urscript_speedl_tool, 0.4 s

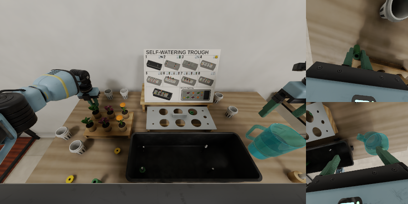R 448 307 244, 0 100 0, 100 0 0, 110. L -375 522 487, -1 100 0, 100 1 6, 22. Base. Head 0 46. Camera 1407, 0 72 70, 100 0 0

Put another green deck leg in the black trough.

speedl(in_tool([0.000, 0.000, 0.000, 0.00, 0.00, 0.00]), a=5) # right
rq_move(0) # right
speedl(in_tool([-0.001, 0.000, -0.187, 0.00, 0.00, 0.00]), a=5) # left
rq_move(254) # left
set_base([0.000, 0.000, 0.000])
set_head([0.00, 0.00])
